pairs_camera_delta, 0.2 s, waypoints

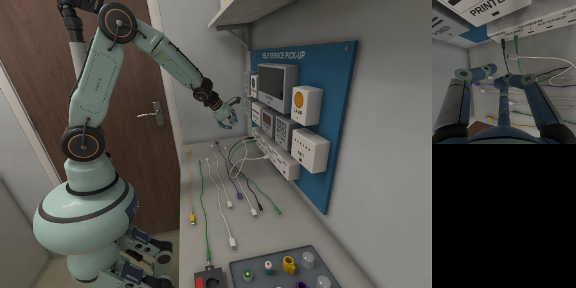R 88 -95 968, 56 50 66, -32 87 -38, 22, tips 0 -23 146, -10 -5 127, -19 11 147. Base. Camera 539, -9 -90 -42

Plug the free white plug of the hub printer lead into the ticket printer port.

position x=-3 y=+4 z=+1 rotation rx=-4.8 ry=-6.5 rz=-5.2 thumb thumb_x=+0 thumb_y=+0 thumb_z=+0 index index_x=+0 index_y=+0 index_z=+0 middle middle_x=+0 middle_y=+0 middle_z=+0 | base forward=+0 left=+0 turn_left=+0.0
